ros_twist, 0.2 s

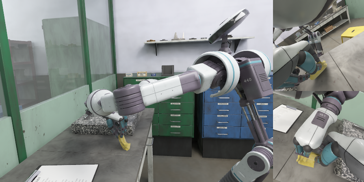R 463 529 930, -33 -2 -95, 69 68 -25, 5, tips 21 41 153, 23 79 156, 9 54 92. L 416 575 927, -19 -12 -97, 70 68 -22, 0, tips 22 -48 151, 25 -70 153, 9 -56 78. Camera -533 1104 1401, 80 -56 -19, -58 -81 -4

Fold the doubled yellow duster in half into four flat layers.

right_twist: {linear: {x: 0.000, y: 0.000, z: 0.000}, angular: {x: 0.00, y: 0.00, z: 0.00}}
right_gripper: {position: 0.005}
right_thumb: {thumb_x: 0.000, thumb_y: 0.000, thumb_z: 0.000}
right_index: {index_x: 0.000, index_y: -0.014, index_z: -0.003}
right_middle: {middle_x: 0.000, middle_y: 0.000, middle_z: 0.000}
left_twist: {linear: {x: 0.000, y: 0.000, z: 0.000}, angular: {x: 0.00, y: 0.00, z: 0.00}}
left_gripper: {position: 0.000}
left_thumb: {thumb_x: 0.000, thumb_y: 0.000, thumb_z: 0.000}
left_index: {index_x: 0.000, index_y: 0.000, index_z: 0.000}
left_middle: {middle_x: 0.000, middle_y: 0.000, middle_z: 0.000}
